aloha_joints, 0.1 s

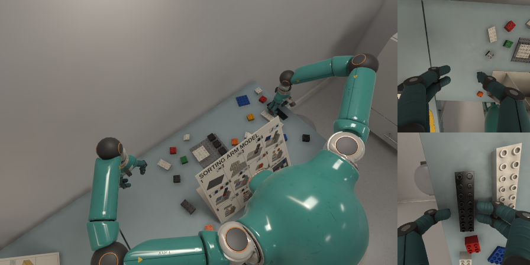R joints 109 87 -122 101 -78 52 120, 440 -422 818, 0 0 -100, 4 100 0, 42, tips 0 -30 129, 12 29 131, -12 29 131. L joints 106 90 -74 99 -73 97 -56, 464 365 1064, 0 0 -100, -1 -100 0, 49, tips 0 34 145, 12 -32 146, -12 -32 146. Torso joints 448. Base. Camera 4 304 1932, 46 -24 -86, -59 -80 -9
[1.852, 1.569, -1.285, 1.731, -1.276, 1.698, -0.974, 0.39, 0.000, 0.034, 0.145, 0.012, -0.032, 0.146, -0.012, -0.032, 0.146, 1.894, 1.518, -2.135, 1.766, -1.367, 0.901, 2.092, 0.33, 0.000, -0.030, 0.129, 0.012, 0.029, 0.131, -0.012, 0.029, 0.131, 0.448, 0.000, 0.000, 0.000]

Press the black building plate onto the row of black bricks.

[1.852, 1.569, -1.285, 1.731, -1.276, 1.698, -0.974, 0.39, 0.000, 0.034, 0.145, 0.012, -0.033, 0.146, -0.012, -0.033, 0.146, 1.880, 1.510, -2.136, 1.763, -1.374, 0.885, 2.097, 0.33, 0.000, -0.030, 0.129, 0.012, 0.029, 0.131, -0.012, 0.029, 0.131, 0.448, 0.000, 0.000, 0.000]
